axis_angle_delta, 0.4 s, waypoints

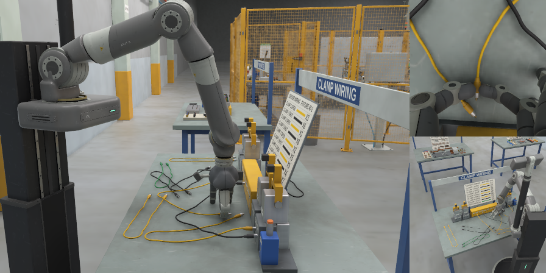R 529 195 861, 0 1 -100, -42 91 1, 4, tips 0 -15 159, 30 106 170, 0 12 161, -30 106 171. Base. Camera 933 -948 1409, -37 90 -22, 92 38 0

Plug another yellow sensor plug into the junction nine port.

position: -1.1 0.4 0.3; rotation: -0.88 -0.03 -0.48 0.7; gripper: 0.1; thumb: 0.0 0.5 -0.3; index: 0.0 -0.7 0.4; middle: 0.0 -0.9 -0.5; ring: 0.0 -0.7 0.4
base: 0.0 0.0 0.0
